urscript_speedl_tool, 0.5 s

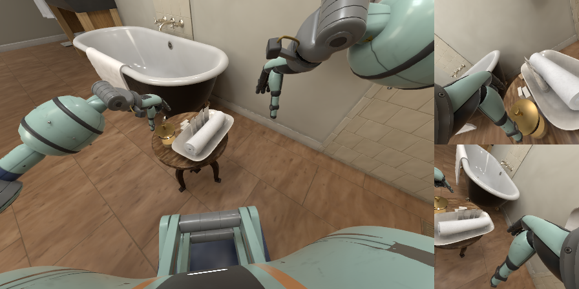R 137 231 353, 0 100 0, -10 0 99, 96, tips 15 -12 123, 21 106 124, 4 106 125, -13 107 122. L -233 390 471, -1 98 18, -41 16 -90, 71, tips 15 12 123, 15 -105 124, 6 -44 74, -10 -40 67. Camera 1002, 0 77 64, 100 0 0

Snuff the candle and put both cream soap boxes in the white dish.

speedl(in_tool([0.000, 0.000, 0.000, 0.00, 0.00, 0.00]), a=5) # right
rq_move(0) # right
set_thumb([0.000, 0.000, 0.000]) # right
set_index([0.000, 0.000, 0.000]) # right
set_middle([0.000, 0.000, 0.000]) # right
set_ring([0.000, 0.000, 0.000]) # right
speedl(in_tool([0.015, -0.154, 0.014, -0.14, -0.14, 0.32]), a=5) # left
rq_move(140) # left
set_thumb([0.000, -0.035, 0.002]) # left
set_index([0.000, 0.035, 0.002]) # left
set_middle([0.000, 0.000, 0.000]) # left
set_ring([0.000, 0.000, 0.000]) # left
